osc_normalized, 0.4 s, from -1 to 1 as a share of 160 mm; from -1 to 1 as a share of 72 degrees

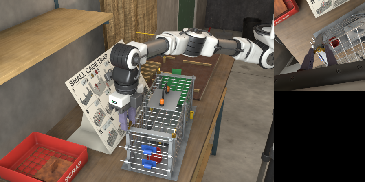R 597 574 179, 0 0 -100, -21 -98 0, 31. Base. Camera 265 1237 732, 35 -78 -51, -92 -40 -2

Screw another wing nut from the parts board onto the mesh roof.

[0.000, 0.000, 0.000, 0.000, 0.000, -0.612, 1.00, 0.000, 0.000, 0.000]
